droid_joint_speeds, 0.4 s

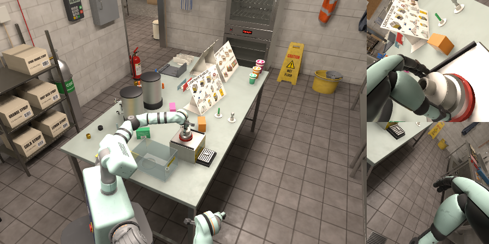R joints 32 85 19 124 136 -111 54, 383 -311 324, -1 0 -100, 87 50 -1, 81, tips 13 -25 95, 18 104 95, 3 105 97. L joints 79 71 -61 77 88 -103 110, 619 441 199, 1 0 -100, -60 -80 0, 72, tips 12 3 104, 18 -81 106, 3 -81 105. Torso joints 231. Base. Camera 30 -777 1314, 33 72 -61, 91 -42 0

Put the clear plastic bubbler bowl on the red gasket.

[0.00, 0.00, 0.01, 0.00, 0.00, 0.00, 0.00, 0.00, 0.000, 0.000, 0.000, 0.000, 0.000, 0.000, 0.000, 0.000, 0.000, 0.24, 0.11, 0.09, 0.06, 0.29, -0.33, -0.05, 0.10, 0.000, 0.000, 0.000, 0.000, 0.000, 0.000, 0.000, 0.000, 0.000, 0.000, 0.000, 0.000, 0.000]
